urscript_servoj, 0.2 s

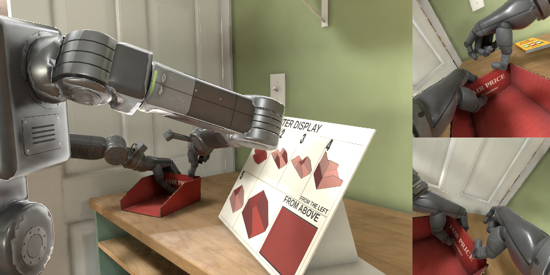R joints 60 50 -76 90 38 -20 48, 604 -192 948, 35 31 -88, 87 25 43, 26, tips 17 19 106, 16 77 107, 6 44 75, -10 40 66, -22 39 60. L joints 63 5 -84 60 42 -23 49, 585 -144 889, 10 -44 -89, -85 43 -31, 6, tips 14 -38 123, 20 -61 125, 4 -57 124, -12 -61 121, -28 -74 109. Torso joints 357. Base. Camera -574 -579 1202, 96 27 -13, 27 -96 -3
servoj([1.0477, 0.8774, -1.3231, 1.5654, 0.6684, -0.3571, 0.8449]) # right
rq_move(186) # right
set_thumb([0.017, 0.019, 0.106]) # right
set_index([0.016, 0.077, 0.107]) # right
set_middle([0.006, 0.044, 0.075]) # right
set_ring([-0.010, 0.040, 0.066]) # right
set_little([-0.022, 0.039, 0.060]) # right
servoj([1.1004, 0.0925, -1.4674, 1.0508, 0.7336, -0.4054, 0.8582]) # left
rq_move(238) # left
set_thumb([0.014, -0.038, 0.123]) # left
set_index([0.020, -0.061, 0.125]) # left
set_middle([0.004, -0.057, 0.124]) # left
set_ring([-0.012, -0.061, 0.121]) # left
set_little([-0.028, -0.074, 0.109]) # left
set_torso([0.357])
set_base([0.000, 0.000, 0.0000])

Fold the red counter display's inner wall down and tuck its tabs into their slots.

servoj([0.9849, 0.8578, -1.2951, 1.5337, 0.5964, -0.3202, 0.8693]) # right
rq_move(173) # right
set_thumb([0.016, 0.013, 0.106]) # right
set_middle([0.006, 0.044, 0.074]) # right
set_ring([-0.010, 0.041, 0.066]) # right
set_little([-0.021, 0.039, 0.060]) # right
servoj([1.1049, 0.0900, -1.4707, 1.0472, 0.7435, -0.4038, 0.8532]) # left
rq_move(255) # left
set_thumb([0.014, -0.043, 0.121]) # left
set_index([0.020, -0.057, 0.123]) # left
set_middle([0.004, -0.055, 0.123]) # left
set_ring([-0.012, -0.062, 0.121]) # left
set_little([-0.028, -0.075, 0.109]) # left
set_base([0.000, 0.000, 0.0006])
